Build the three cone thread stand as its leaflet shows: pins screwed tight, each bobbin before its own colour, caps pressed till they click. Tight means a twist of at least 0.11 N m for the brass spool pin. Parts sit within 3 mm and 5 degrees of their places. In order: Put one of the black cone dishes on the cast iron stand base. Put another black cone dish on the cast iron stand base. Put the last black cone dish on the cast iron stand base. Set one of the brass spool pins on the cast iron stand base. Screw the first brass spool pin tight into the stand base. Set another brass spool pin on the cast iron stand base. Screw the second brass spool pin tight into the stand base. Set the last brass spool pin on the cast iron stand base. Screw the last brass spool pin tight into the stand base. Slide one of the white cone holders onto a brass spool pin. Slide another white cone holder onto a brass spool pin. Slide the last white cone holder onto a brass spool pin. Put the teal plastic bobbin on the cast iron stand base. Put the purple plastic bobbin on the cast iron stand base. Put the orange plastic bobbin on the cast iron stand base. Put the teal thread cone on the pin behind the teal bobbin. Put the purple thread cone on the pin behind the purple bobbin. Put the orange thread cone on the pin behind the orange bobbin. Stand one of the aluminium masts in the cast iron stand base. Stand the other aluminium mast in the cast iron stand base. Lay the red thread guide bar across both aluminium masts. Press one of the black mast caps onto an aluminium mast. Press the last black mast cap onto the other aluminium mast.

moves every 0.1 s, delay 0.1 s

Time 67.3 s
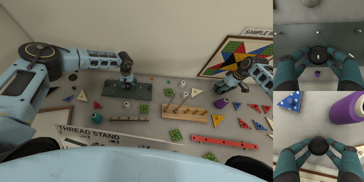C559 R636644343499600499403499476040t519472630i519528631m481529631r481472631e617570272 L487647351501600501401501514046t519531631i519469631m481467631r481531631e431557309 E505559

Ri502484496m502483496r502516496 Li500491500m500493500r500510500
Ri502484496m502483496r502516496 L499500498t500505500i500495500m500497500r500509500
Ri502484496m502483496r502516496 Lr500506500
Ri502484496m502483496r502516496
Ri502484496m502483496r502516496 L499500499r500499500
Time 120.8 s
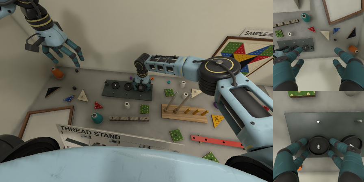C559 R509648349499600500401499511054t519465630i519535630m481533631r481466631e563561302 L432577335501600501402501520081t518548631i519452631m481451631r481548631e387534274 E505559

R501496499t500501500m500501500
R502490499
R502482499m500502500r500499500
R502474498
R504468497i500500501e509480503
R508465497i500499501m500499500r500501500e512477503 L501499498
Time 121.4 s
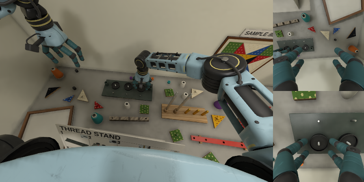C559 R510641349499600500401499511054t519465630i519535631m481534631r481465631e566558303 L432577335501600501402501520081t518548631i519452631m481451631r481548631e386534274 E505559

R513466497500502500500t500504500i500494500m500493499r500507499
R518469496499504500500t500503501i500497500m500497500r500503500
R524471495499506500500t500504500i500494499m500495499r500505499
R529474494499507500500t500502500i500498500m500499500r500501500
R532476493500507500500t500503500i500494500m500495500r500506500
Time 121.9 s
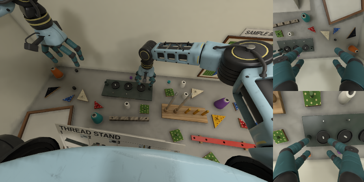C559 R516628348499600500401499516044t519469631i519530631m481530630r481470630e575548303 L432576335501600501402501520081t518548631i519452631m481451631r481548631e387534274 E505559

R532478494500506500500t499500500i500500501m500500501r500500501
R528480495500505500500t500504500i500495500m500495500r500505500
R524483496499505500500t500501500i500499500m500499500r500501500
R519487496i500501500m500501500r500499500
R514490497499503500500i500502500r500498500
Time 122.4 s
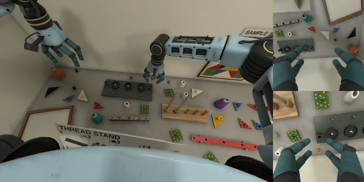C559 R527621346499600500403499523039t519472631i519527631m481527631r481473631e585544300 L432576335501600501402501520081t518548631i519452631m481451631r481548631e386534274 E505559

R509494497
hold
hold
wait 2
R507500498500501500500e502496499
R515500497500503500500t500501500i500498500m500499500r500501500
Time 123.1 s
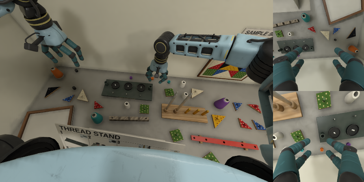C559 R529620346499600499403499524040t519472631i519528631m481528631r481472631e587543299 L432576335501600501402501520081t518548631i519452631m481451631r481548631e386534274 E505559

R526501495500505500500i500499500
R535501494500507500500
R544502492500508500500
R550502492500509500500i500498500m500499500r500501500
R555501490500510500500t500504500i500493499m500494499r500506499
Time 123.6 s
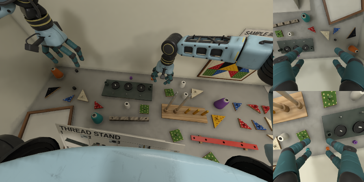C559 R540621345499600500405499531039t519472631i519527631m481528631r481473631e597542295 L432577335501600501402501520081t518548631i519452631m481451631r481548631e386534274 E505559

R557501490500510499500t500500501i500499500m500500501r500501500e534497476
R557501489500510499500t500500501i500501500m500500501e533497474
R556501489500510499500m500501500e530498474
R555502490500511500500t500501499i500501500e528500474
R554502490499511500500t500501499r500500501
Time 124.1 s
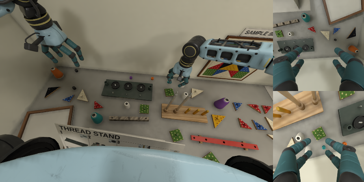C559 R561621342499600501410499544036t519473632i519526631m481526631r481474631e610541285 L432576335501600501402501520081t518548631i519452631m481451631r481548631e386534274 E505559

R552502487499511500500
R550502483499510500500t500501500i500499500m500499500r500501500
R546502476500510499500t500504499i500494499m500494499r500507498
R542502470500510499500t500499500i500500501m500500501r500502499
R537502462500510499500t500503500i500495499m500495499r500506499
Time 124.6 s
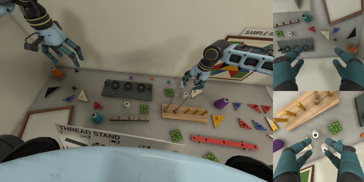C559 R581622337499600500417499556031t519476630i519523631m481523630r481477631e621542272 L432576335501600501402501520081t518548631i519452631m481451631r481548631e386534274 E505559

R533502457500509500500t500500501i500499500m500500501r500500501
R530503453500509500500i500501500m500501500r500498500e521506451
R529504452499509500500i500501500m500501500e518507450
R526504455499509500500m500501500r500498500e515509452
R523505459499509500500t500501500i500499500m500499500r500501500e511511455
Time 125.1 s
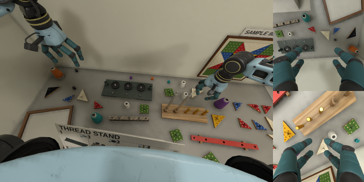C559 R594623321499600501425499566031t519476631i519523631m481523631r481477631e630545253 L432576335501600501402501520081t518548631i519452631m481451631r481548631e386534274 E505559

R519507464499507500500i500500501r500501501e507510461
R516510470499505500500i500500501r500500501
R510513479r500500501
R506515488
R502511494r500501500
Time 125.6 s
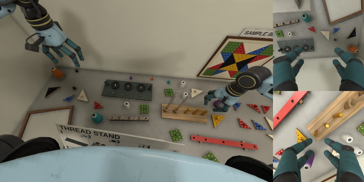C559 R601627309499600500430499572030t519477631i519523632m481522631r481477632e632549242 L432577335501600501402501520081t518548631i519452631m481451631r481548631e386534275 E505559

hold
hold
hold
R500500499
R500500499
hold
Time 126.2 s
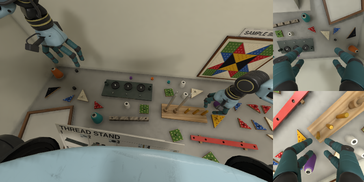C559 R601630308499600500430499572030t519477631i519523632m481522631r481477632e632549242 L432577335501600501402501520081t518548631i519452631m481451631r481548631e386534274 E505559

hold
R499500499
hold
hold
R499499499
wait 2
R500501499
R500504499t500501500i500499500
R500507499
R500510499i500498499r500502499
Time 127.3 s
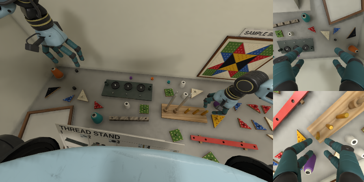C559 R601630308499600500430499572029t519478631i519523632m481522631r481477632e632549242 L432577335501600501402501520081t518548631i519452631m481451631r481548631e386534274 E505559

R500512499t500501500m500498501
R501513498m500500501
R501513498t500504499i500494499m500495499r500506499
R500512498t500501499i500501500m500498499r500499500
R500511499t500504499i500495499m500493498r500505499
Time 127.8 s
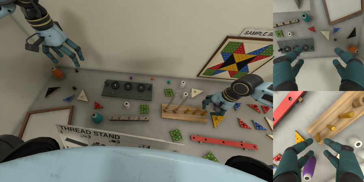C559 R601635308499600500430499572022t519480631i519519630m481520631r481481630e631550244 L432577335501600501402501520081t518548631i519452631m481451631r481548631e386534274 E505559

R499509499t500499500i500501500m500501500r500499500
R500507499t500502500i500495499m500496499r500505499
R500505499t500506498i500490497m500491497r500510497
R500503499t500508498i500487496m500487496r500513496
Rt500498501i500504501m500504501r500496501
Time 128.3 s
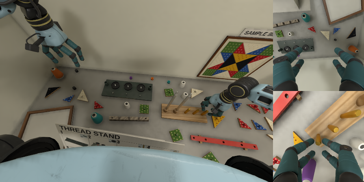C559 R601638308499600500430499572012t519485629i519513629m481513629r481487629e631550245 L432577335501600501402501520081t518548631i519452631m481451631r481548631e386534274 E505559

Rt500495502i500508503m500508503
Rt500494502i500509503
Rt500498501i500504502r500495502
Ri500501500r500498501
Rt500506500i500494500m500495501r500504501
